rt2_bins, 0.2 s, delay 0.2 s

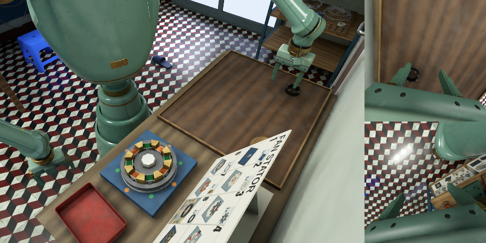R 220 -342 629, 0 0 -100, -5 100 0, 108. L 431 520 919, -1 0 -100, -89 -45 1, 71. Base. Camera 863 -155 1491, -57 33 -75, 48 88 1

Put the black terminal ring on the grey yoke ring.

0 128 128 128 128 128 128 5 127 149 123 128 128 125 84 128 128 128
